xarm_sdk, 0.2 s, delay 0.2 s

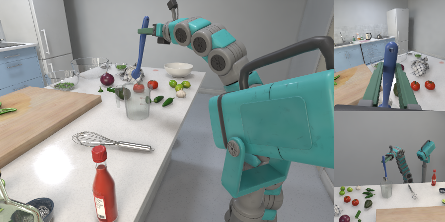R 562 94 1265, 97 23 -8, 21 -96 -17, 24. Camera -230 435 1332, 79 -44 -42, -48 -88 2
arm.set_servo_cartesian([561.7, 93.5, 1264.7, -114.3, -79.2, -52.7])
arm.set_gripper_position(253)

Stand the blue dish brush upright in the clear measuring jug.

arm.set_servo_cartesian([559.3, 93.3, 1250.9, -132.2, -76.5, -34.7])
arm.set_gripper_position(156)
